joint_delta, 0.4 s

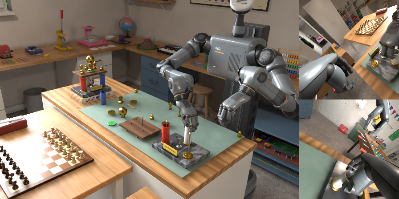R joints 56 27 -56 93 67 -60 -10, 562 102 130, 3 3 -100, 24 97 3, 36, tips 17 21 124, 26 73 125, 6 73 124, -13 42 57. L joints 22 48 -1 116 50 -90 13, 580 312 251, 0 0 -100, -97 26 0, 20, tips 17 -29 123, 25 -65 125, 6 -65 124, -13 -40 67. Torso joints 634. Base. Camera 1521 832 799, -63 -66 -40, -73 68 2

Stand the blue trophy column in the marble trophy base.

R501500501501501499501511t500494500i501506500m500506500r500498507 Lt500501500i500500500m500501500r500500500 B500500500
